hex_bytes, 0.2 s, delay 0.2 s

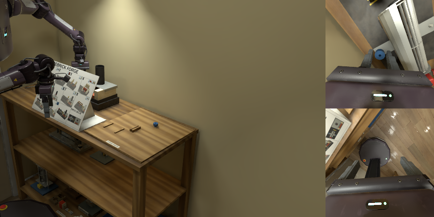R -469 588 1233, 0 100 0, 21 0 -98, 110. L -508 698 1953, 0 100 0, -96 0 -29, 36. Base. Camera 776, 2 41 91, 100 -6 0

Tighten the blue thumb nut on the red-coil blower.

80080080080080080000080A8048057FF802458AD2800800800
